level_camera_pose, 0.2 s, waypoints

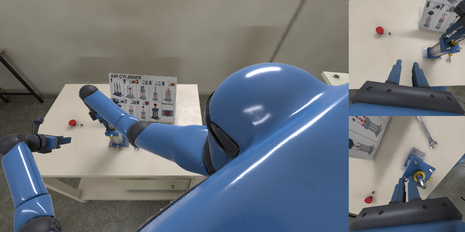R -363 704 497, 0 100 0, 62 0 -79, 12. L -521 669 381, 9 82 56, 99 0 -16, 30. Base. Head -48 52. Camera 877, 0 79 62, 100 0 0
R409676374500600500562500421012 L370667345509582556599500484030 B500500500 E500500

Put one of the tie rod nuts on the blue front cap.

R409676375500600500520500402000
